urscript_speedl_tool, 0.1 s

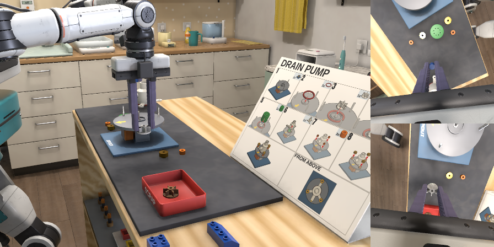R -104 293 868, 0 100 0, 92 0 39, 29. L -169 259 1264, 0 100 0, -100 0 -4, 14. Camera 416, 0 32 95, 100 0 0

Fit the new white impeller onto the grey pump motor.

speedl(in_tool([0.099, 0.022, -0.051, 0.00, 0.00, 0.00]), a=5) # right
rq_move(204) # right
speedl(in_tool([0.000, 0.000, 0.000, 0.00, 0.00, 0.00]), a=5) # left
rq_move(255) # left
